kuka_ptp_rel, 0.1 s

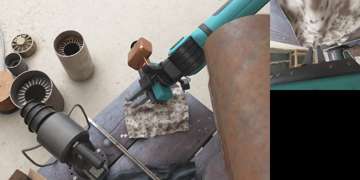R joints 55 53 60 -29 23 37, 705 -998 630, 25 -69 -68, 94 34 0, 15. Camera 1113 -912 1555, -43 -8 -90, 0 100 -9

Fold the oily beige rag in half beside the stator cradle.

PTP_REL {A1 -0.53, A2 0.60, A3 -1.18, A4 0.83, A5 0.18, A6 -0.65}
GRIP(9.3)
